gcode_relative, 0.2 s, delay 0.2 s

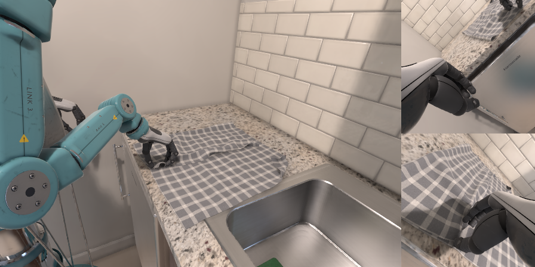R 259 -342 928, 0 1 -100, 72 -70 -1, 33, tips 15 23 125, 21 71 125, 4 71 125. L 308 32 954, 12 -13 -98, -66 73 -18, 10, tips 15 -34 124, 21 -59 125, 4 -60 125. Camera -243 -619 1324, 85 25 -46, 30 -95 5

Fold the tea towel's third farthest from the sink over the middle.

T1 G91 G1 X0.2 Y-0.1 Z-1.0 A0.0 B0.0 C0.0 S32.1
T1 M100 (middle) 0.0 -0.2 1.0
T2 G91 G1 X0.0 Y0.0 Z0.0 A0.0 B0.0 C0.0 S9.9
